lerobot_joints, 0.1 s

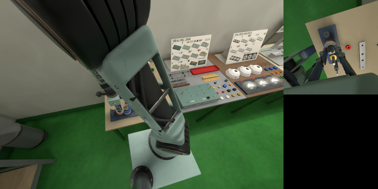R joints -64 22 -31 133 24 30 104, 304 204 107, -1 0 -100, 100 0 -1, 29. Torso joints 380. Base. Camera -11 119 704, 54 -13 -83, -23 -97 0
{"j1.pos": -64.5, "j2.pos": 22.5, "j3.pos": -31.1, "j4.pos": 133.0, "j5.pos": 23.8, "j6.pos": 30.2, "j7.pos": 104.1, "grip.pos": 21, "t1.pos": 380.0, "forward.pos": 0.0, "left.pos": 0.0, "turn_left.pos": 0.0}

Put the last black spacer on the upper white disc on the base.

{"j1.pos": -64.7, "j2.pos": 22.6, "j3.pos": -31.3, "j4.pos": 132.9, "j5.pos": 23.5, "j6.pos": 30.4, "j7.pos": 104.4, "grip.pos": 50, "t1.pos": 379.9, "forward.pos": 0.0, "left.pos": 0.0, "turn_left.pos": 0.0}
